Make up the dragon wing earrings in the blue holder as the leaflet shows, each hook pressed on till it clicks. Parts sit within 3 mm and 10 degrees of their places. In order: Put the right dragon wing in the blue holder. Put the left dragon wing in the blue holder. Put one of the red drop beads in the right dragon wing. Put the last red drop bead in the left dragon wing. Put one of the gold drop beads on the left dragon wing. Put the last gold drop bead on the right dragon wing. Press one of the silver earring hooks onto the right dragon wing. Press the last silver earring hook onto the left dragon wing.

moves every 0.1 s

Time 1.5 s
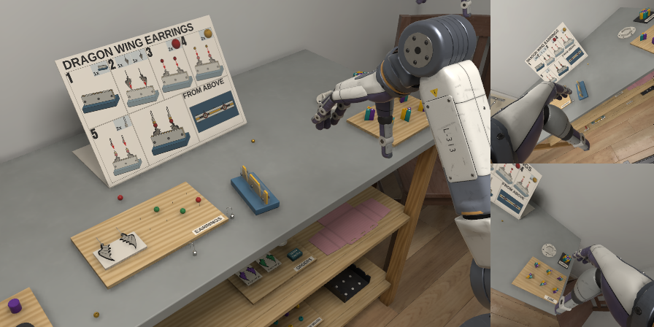C537 R615592526500600500437500577096t515488623i521606624m504606625r487607622l472604602e693577552 L549609418500600500563500423096t515512623i521394624m504394625r487393622l472396602e593622354

hold
B500502499
B500509498
B500518496
B499527495
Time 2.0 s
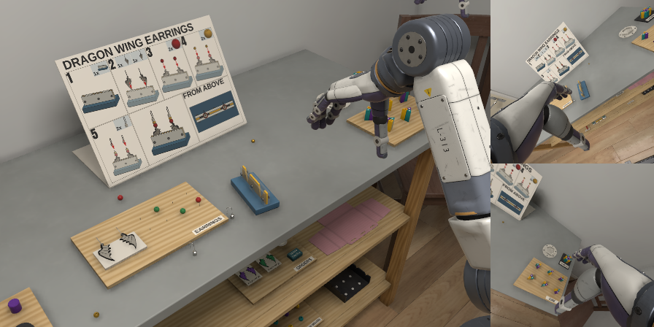C537 R612592525500600500437500578096t515488623i521606624m504606625r487607622l472604602e691577550 L546609417500600500563500422096t515512623i521394624m504394625r487393622l472396602e590622352

B499536493
B499543491
B498550489
B498556488
B497561487
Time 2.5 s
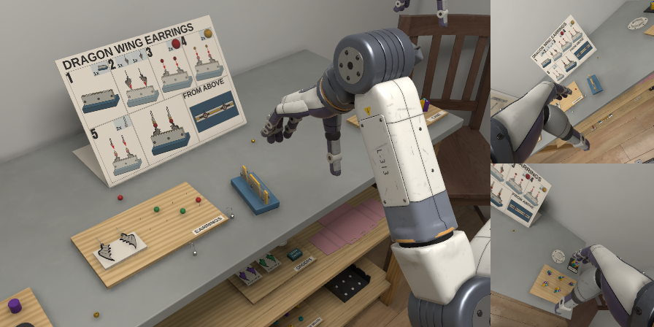C537 R596592511500600500440500580096t515488623i521606624m504606625r487607622l472604602e676577534 L525609406500600500560500420096t515512623i521394624m504394625r487393622l472396602e568622341

B496564487
B495568486
B494568485
B494570485
B493568485
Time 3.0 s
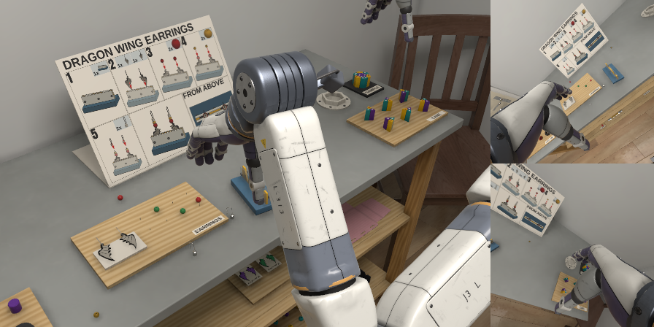C537 R573592491500600500445500583096t515488623i521606624m504606625r487607622l472604602e655577511 L496609390500600500555500417096t515512623i521394624m504394625r487393622l472396602e537622323

B492566486
B492563486
B492560487
B492554488
B492549490
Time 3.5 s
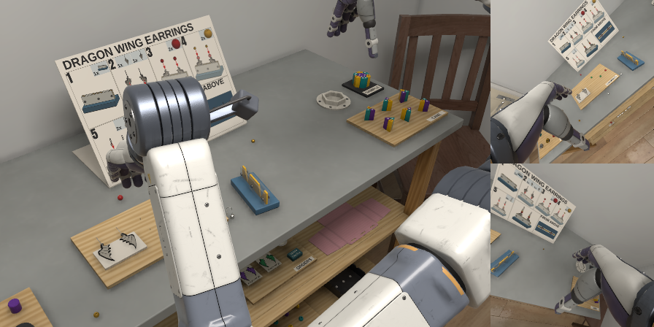C537 R554592475500600500449500586096t515488623i521606624m504606625r487607622l472604602e636577489 L474610377500600500551500414096t515512623i521394624m504394625r487393622l472396602e508622307

B493542491
B494534492
B495526494
B497518496
B499509498
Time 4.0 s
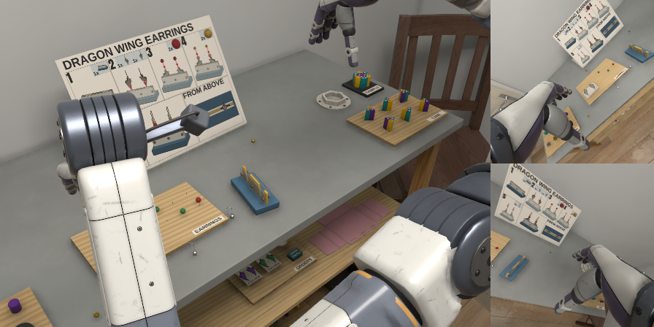C537 R544592465500600500451500587096t515488623i521606624m504606625r487607622l472604602e625577477 L461610370500600500549500413096t515512623i521394624m504394625r487393622l472396602e493622299

hold
hold
hold
hold
hold
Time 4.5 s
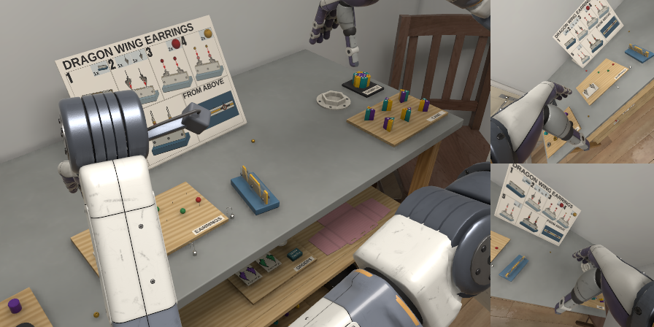C537 R544592465500600500451500587096t515488623i521606624m504606625r487607622l472604602e625577477 L461609370500600500549500413096t515512623i521394624m504394625r487393622l472396602e492622299

hold
Li499500500m500508500r500503501
Li497500500m500530494r500525500l501510505
Li495500500m501553474r501555484l504540505
Li495500500m502550454r502558458l507562483
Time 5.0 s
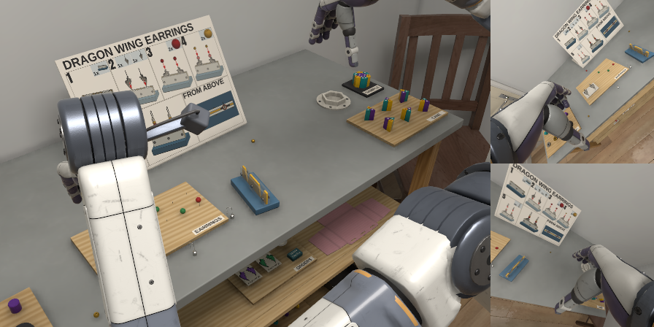C537 R544592465500600500451500587096t515488623i521606624m504606625r487607622l472604602e625577477 L461609370500600500549500413080t515512623i517395624m505440609r488437614l475425610e492622299

Lm502528458r502536446l506551456
Lm501508476r501511463l503523457
Lr501501486l500501478
Ll500499494
Lr500500499l501500498
Ll501501497
L499500501l501500498
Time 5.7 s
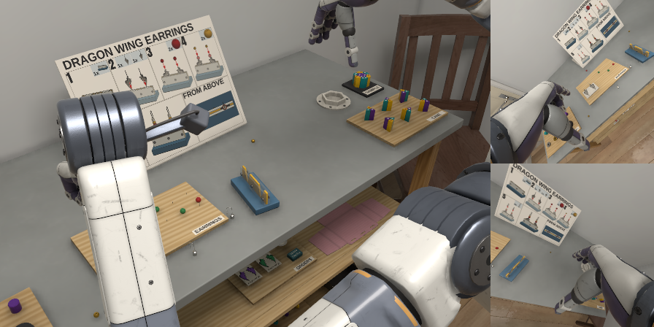C537 R544592465500600500451500587096t515488623i521606624m504606625r487607622l472604602e625577477 L460609370500600500549500413072t515512623i515395624m506456575r490460567l479462562e492622299

L499500502
L497501503501500500500l500499499
L496501504e499504504
L495502505502500499500e498505507
L494502507l500500499e497504507
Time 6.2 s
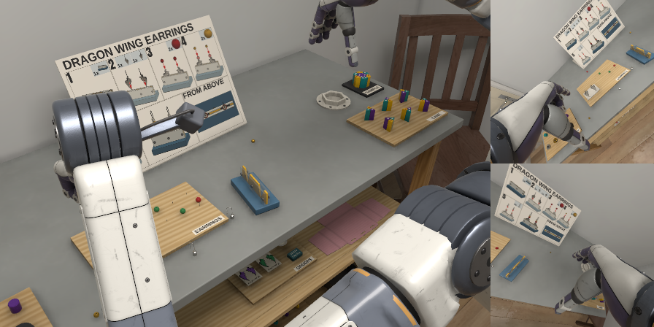C537 R544592465500600500451500587096t515488623i521606624m504606625r487607622l472604602e625577477 L459610372501600502549501413072t515512623i515395624m506456575r490460566l479461560e492623301

L493502509502500500500e497503507
L492501510503499500500e496503508
L491502511503499500500e496504509
L490503513503500500500e495504511
L489502515503500500500e495503512
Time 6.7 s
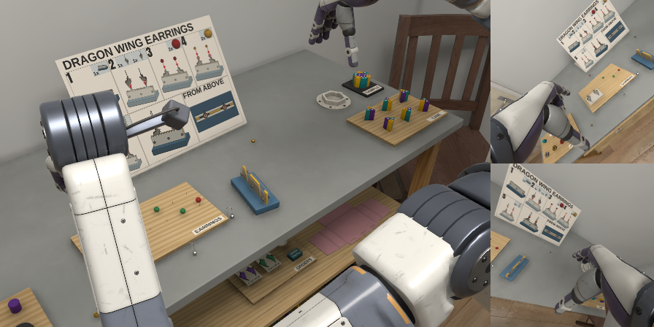C537 R544592465500600500451500587096t515488623i521606624m504606625r487607622l472604602e625577477 L455611377501600505550504413072t515512623i515395624m506456575r490460566l479461560e490625305

L488502517503500500500e494503513
L488502518503500501500e494503515
L488501519503500501500e494503516
L487500521503500501500e493502517
L487500523503500501500e493502518
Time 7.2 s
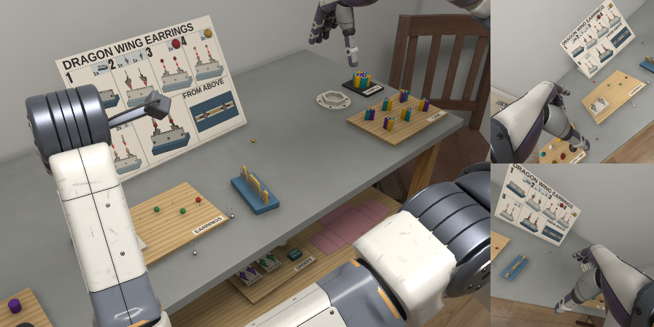C537 R544592465500600500451500587096t515488623i521606624m504606625r487607622l472604602e625577477 L448611387500599511549509413072t515512623i515395624m506456575r490460566l479461560e486626313

L486500524504499501500e493502520
L486498525504499500500e493502521
L486497526505498499500e493502523
L486495528506497498500e493502526
L487492531508497497500e494502529
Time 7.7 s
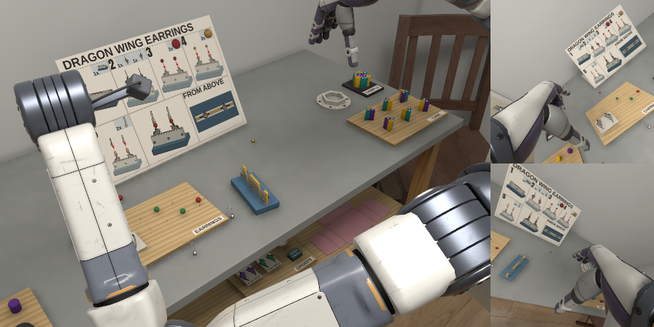C537 R544592465500600500451500587096t515488623i521606624m504606625r487607622l472604602e625577477 L441611399501598518551515415072t515512623i515395624m506456575r490460566l479461560e482626325

L489490533509496496500e494501532
L490487536509495494500e495501537
L493484540510495492500e495501543
L497479545512494491500e498500551
L503476548512493489500e503502560
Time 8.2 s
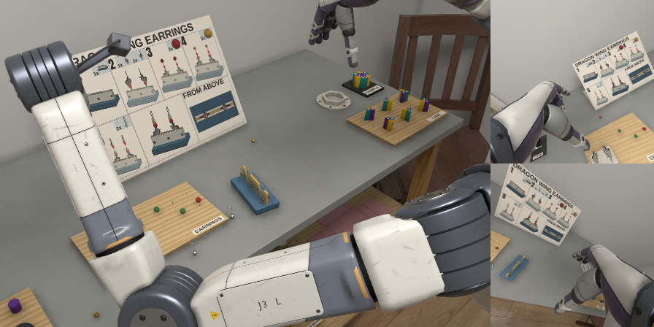C537 R544593465500600500451500587096t515488623i521606624m504606625r487607622l472604602e625577477 L436602422511593536561522424072t515512623i515395624m506456575r490460566l479461560e479626346

L509476546511492488500e509502565
L513481540510491487500e516504565
L516485534509491486500e521504562
L517490528507490484500e525503559
L517492525506488482500e529499558
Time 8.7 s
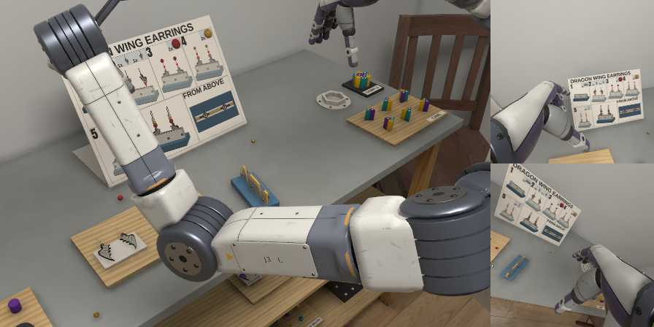C537 R544593465500600500451500587096t515488623i521606624m504606625r487607622l472604602e625577477 L443592443526580555577517439072t515512623i515395624m506456575r490460566l479461560e488627379

L515492521505484480500e532495555
L511492514504480479500e532491550
L505494506502477480500e530489541
L499498498500475482500e526488533
L493504492497473484500e522488526
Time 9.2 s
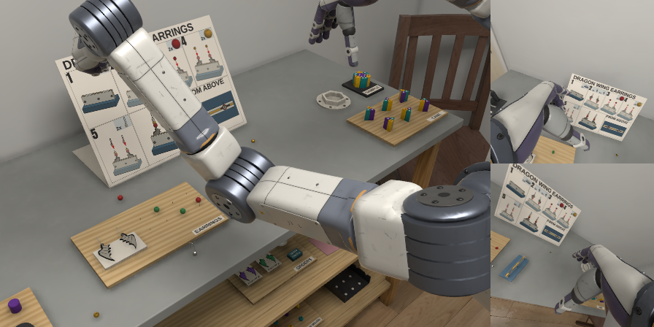C537 R544592465500600500451500587096t515488623i521606624m504606625r487607622l472604602e625577477 L448588450529565571595488472072t515512623i515395624m506456575r490460566l479461560e504623404

L490511488494474486500e518490520
L489515486491476488500e515490515
L489520485487478490500e512492512
L489523484484481492500e509493509
L491527484481484493500e507495507
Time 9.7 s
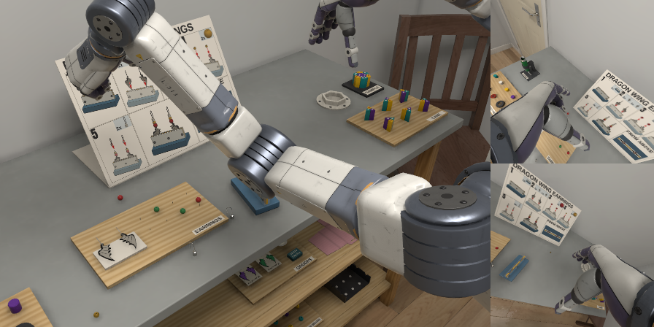C537 R544593465500600500451500587096t515488623i521606624m504606625r487607622l472604602e625577477 L443597443514572568593467516072t515512623i515395624m506456575r490460566l479461560e511618412

L493527484479486494500e506495506
L496526484477488495500e506496505
L498523484476491496500e504497504
L499520484476493496500e503497503
L500517484477494496500e503498503
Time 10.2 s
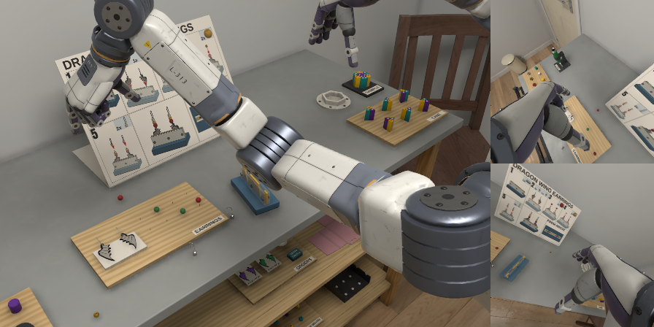C537 R544593465500600500451500587096t515488623i521606624m504606625r487607622l472604602e625577477 L441611433511592538584471546072t515512623i515395624m506456575r490460566l479461560e515616415

L501514484477495497500e503498503
L503511485478496497500e503499502
L504506487480496498500e503498502
L504504488482497498500e503498502
L504503490483498498500e503498502
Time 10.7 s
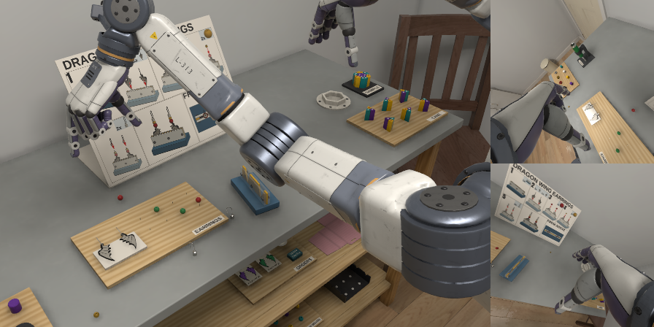C537 R544592465500600500451500587096t515488623i521606624m504606625r487607622l472604602e625577477 L443616424515599502578487561072t515512623i515395624m506456575r490460566l479461560e516615416

L504501491484498498500e502498502
L503499492486498499500e502499502
L503498493488498499500e501499501
L503498495490498500500e501499501
L503499496492499500500e502500501
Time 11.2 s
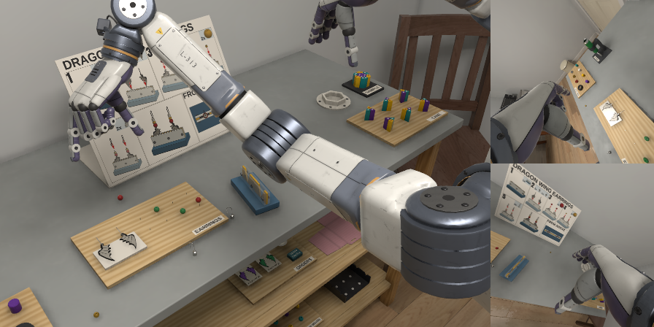C537 R544592465500600500451500587096t515488623i521606624m504606625r487607622l472604602e625577477 L444615419517596479576501565072t515512623i515395624m506456575r490460566l479461560e517614417

L502499497494499499500e501500500
L501499498495499499500e500499500
L501499498
L501500500499500500500
hold
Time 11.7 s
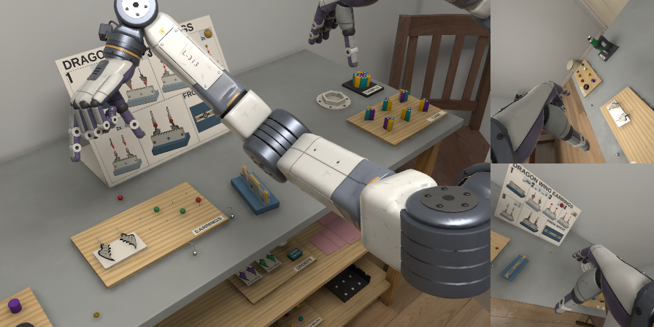C537 R544592465500600500451500587096t515488623i521606624m504606625r487607622l472604602e625577477 L445615418518594473575505566072t515512623i515395624m506456575r490460566l479461560e517614417

L500500500
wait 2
L500505500t500490501i500516501
L500511500t500488501i500518498
L501521500t500487501i500514495e502517496
L501531500t500490496i501513483e503524494
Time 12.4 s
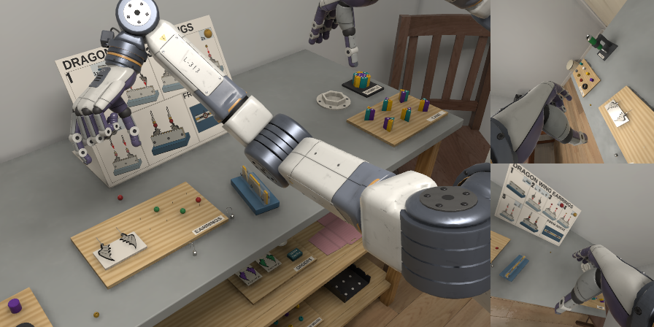C537 R544592465500600500451500587096t515488623i521606624m504606625r487607622l472604602e625577477 L445619418518594473575505566051t515500624i515413622m506456575r490460566l479461560e518618416

L501543501t500489490i501511486e506531491
L501550502t500488483i501510490e506533489
L500553501t501490486i501508498e507532488
L499553500t501489492e506530487
L500553500t500498499i501503499m500500499r500500499e507528487
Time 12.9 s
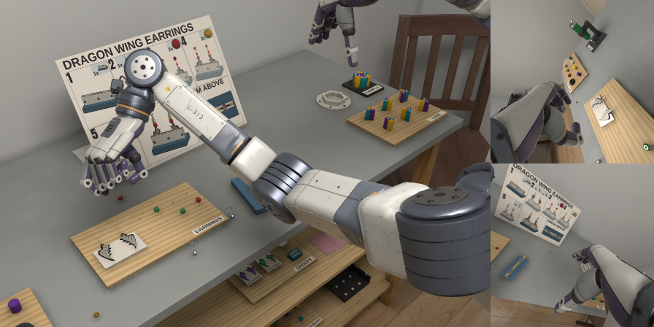C537 R544592465500600500451500587096t515488623i521606624m504606625r487607622l472604602e625577477 L446645419518594472575505566025t516482607i517429608m506456575r490460566l479461560e521634411

L500551499t501490497i502510496m500500497r500500497l500499498
L499545499t500497499i499500500m500501500r501500500l501500500
L498537500i499498501r500500501l500500501
L498525501t500500501
L499516500
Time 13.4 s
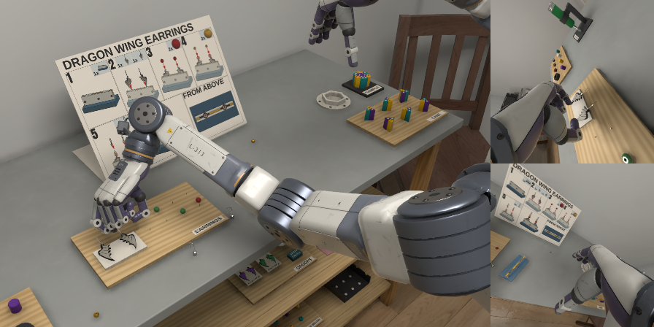C537 R544592465500600500451500587096t515488623i521606624m504606625r487607622l472604602e625577477 L445666418518594472575505566018t516477606i517431607m506457574r490460566l478461560e524643406

L499507500m500499500
hold
hold
hold
L500501500500501500500
L500503500
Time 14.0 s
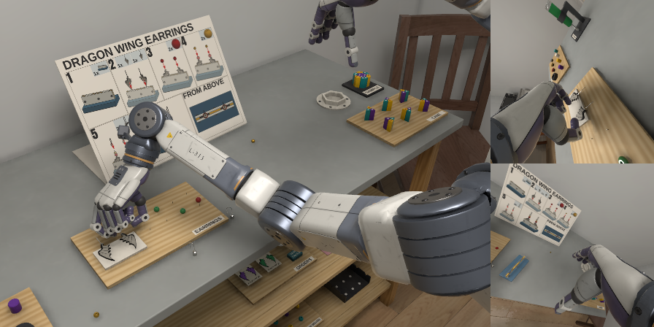C537 R544592465500600500451500587096t515488623i521606624m504606625r487607622l472604602e625577477 L445668418518594472576505565018t517476607i517430607m506456574r490460566l478461560e524644406

L501507501500501500500
L502510501500502500500e501506495
L502511500
L501510499500502500500
L500508500
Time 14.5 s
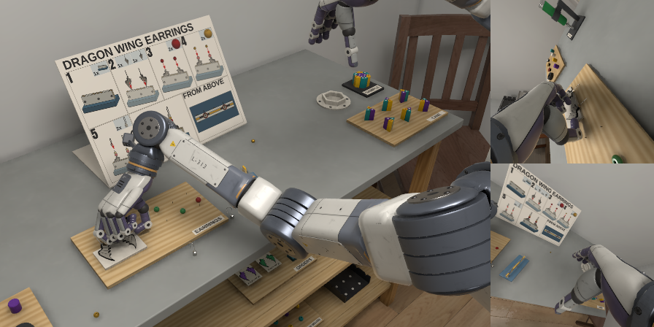C537 R544592465500600500451500587096t515488623i521606624m504606625r487607622l472604602e625577477 L446673418517594472578505563018t517476607i517430607m506456574r490460566l478461560e525646404

L500505500
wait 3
L500501501t501501500
L500501502
hold
hold
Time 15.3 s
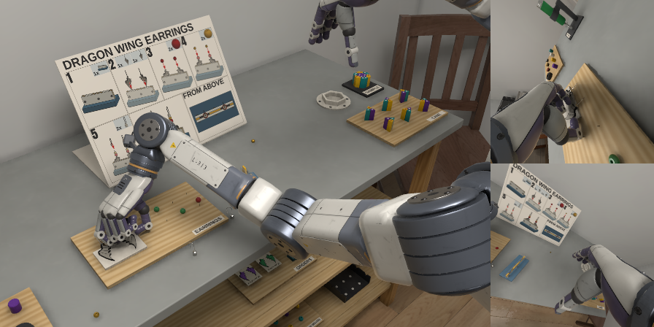C537 R544592465500600500451500587096t515488623i521606624m504606625r487607622l472604602e625577477 L445674419517594472578505563017t517476606i517430607m506456574r490460566l478461560e525646404

hold
Lt501496500i501505500
hold
Li501505500
Li500505500
Lt500498501i500505500
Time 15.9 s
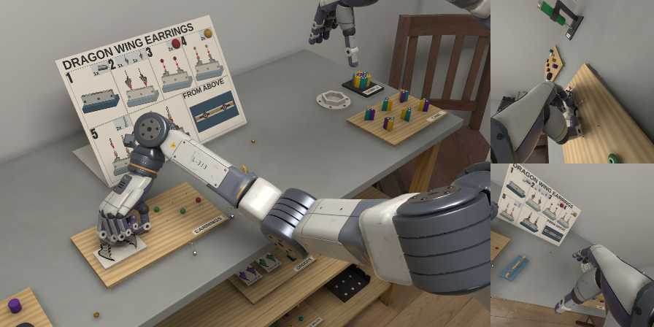C537 R544592465500600500451500587096t515488623i521606624m504606625r487607622l472604602e625577477 L445674419517594472578505563011t517472606i518436608m506456574r490460566l478461560e525646404

Lt500502500i500501499
L500502500t500499499i501502498m500500498r500500498l501500498
Lt500498499i501503498m500500497r500500497
L500501500t500496499m500500497r500500497l501500497
Li500504499m500500497r500500497
